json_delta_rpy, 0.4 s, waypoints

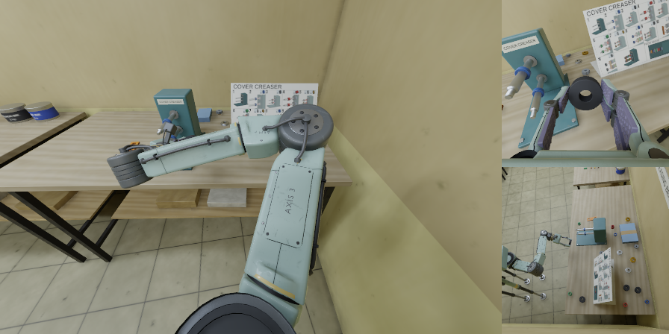R 772 88 161, 87 -36 -33, -44 -87 -21, 52. Base. Head -12 40. Camera 240 -17 475, 75 -15 -64, -20 -98 0

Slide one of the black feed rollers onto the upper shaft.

{"arm": {"position": {"x": 27.3, "y": 129.5, "z": 10.2}, "rotation": {"roll": -19.0, "pitch": -12.2, "yaw": 16.3}, "grip": 0.35}, "base": {"forward": 0.1, "left": -0.1, "turn_left": 0.0}}
